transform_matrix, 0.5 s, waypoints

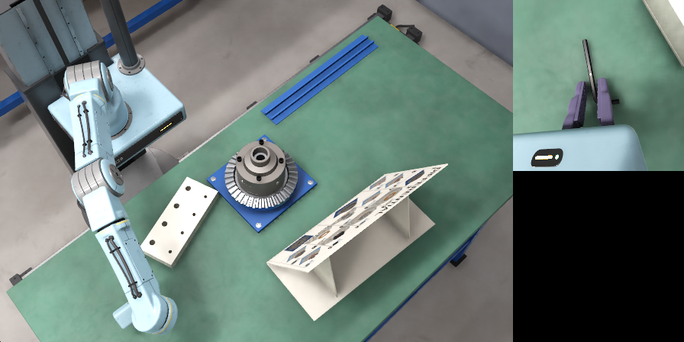R 599 -249 15, -61 2 -79, 4 100 -1, 17. Base. Camera 1176 -290 1453, -39 30 -87, 66 75 -4
matrix: -0.788 0.041 -0.614 0.599 0.036 0.999 0.021 -0.249 0.614 -0.006 -0.789 0.015; gripper: 0.017
base: 0.000 0.000 0.000

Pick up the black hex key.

matrix: -0.788 0.041 -0.614 0.598 0.036 0.999 0.021 -0.252 0.614 -0.005 -0.789 0.014; gripper: 0.010
